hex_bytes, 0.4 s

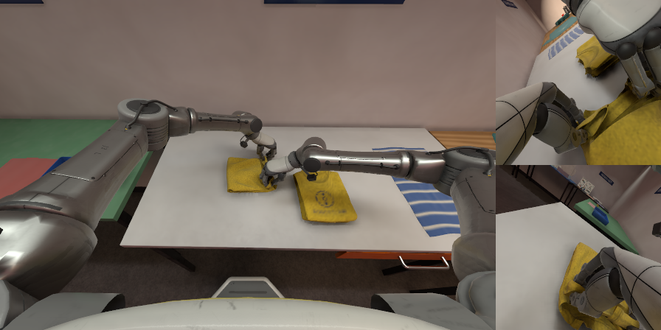R 95 605 400, -10 99 1, -99 -10 6, 1, tips 18 46 132, 24 62 135, 7 63 135, -12 59 131. L 83 606 545, 0 100 0, -100 0 -5, 5, tips 17 -42 133, 25 -63 135, 6 -63 135, -11 -63 131. Base. Head 0 50. Camera 1460, 0 77 64, 100 0 0

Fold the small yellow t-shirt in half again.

8007B87FB800800800CE87E671B82880A89280C80187280C8008697FF8037B0807800800800C9C7F585C7FF8017BA7FF8017B97FD8007C8800800800800800800
